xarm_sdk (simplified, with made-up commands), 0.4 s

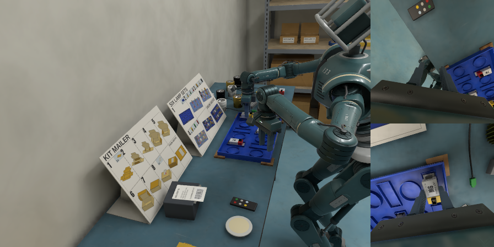R 482 -162 846, 0 0 -100, -1 -100 0, 32. L 310 335 973, 0 0 -100, 70 -71 0, 39. Base. Camera 178 1319 1605, 37 -80 -47, -92 -37 -10
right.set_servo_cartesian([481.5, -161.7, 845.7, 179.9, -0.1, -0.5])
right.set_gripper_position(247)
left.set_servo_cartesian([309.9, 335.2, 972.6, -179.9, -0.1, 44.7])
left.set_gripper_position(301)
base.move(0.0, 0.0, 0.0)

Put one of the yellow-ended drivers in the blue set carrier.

right.set_servo_cartesian([481.5, -161.7, 839.4, 179.9, -0.1, -0.5])
right.set_gripper_position(201)
left.set_servo_cartesian([309.9, 335.2, 972.9, -179.9, -0.1, 44.7])
base.move(-0.1, 0.0, 0.0)
